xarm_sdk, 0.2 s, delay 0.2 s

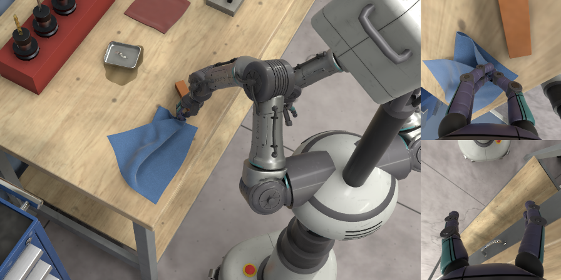R 274 30 905, 0 0 -100, 0 100 0, 83, tips 0 -50 96, 8 49 97, -8 49 97. L 330 275 939, 8 29 -95, -24 -92 -30, 0, tips 0 2 97, 8 -2 98, -8 -2 97. Camera -440 510 2334, 43 -18 -88, -29 -96 5
right.set_servo_cartesian([274.3, 30.0, 904.5, 180.0, 0.0, -179.9])
right.set_gripper_position(850)
right.move_thumb(0.0, -49.8, 96.1)
right.move_index(7.6, 49.0, 96.9)
right.move_middle(-7.6, 49.0, 96.9)
left.set_servo_cartesian([329.6, 274.8, 938.7, -162.3, -0.1, -14.7])
left.set_gripper_position(0)
left.move_thumb(0.0, 1.8, 96.8)
left.move_index(7.6, -2.0, 97.6)
left.move_middle(-7.6, -1.9, 97.3)

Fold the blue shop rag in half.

right.set_servo_cartesian([274.3, 30.2, 904.5, 180.0, 0.0, -180.0])
left.set_servo_cartesian([320.7, 266.7, 933.5, -159.7, 0.0, -12.2])
left.move_thumb(0.0, -14.3, 86.5)
left.move_index(7.6, 11.7, 90.1)
left.move_middle(-7.6, 10.4, 90.7)
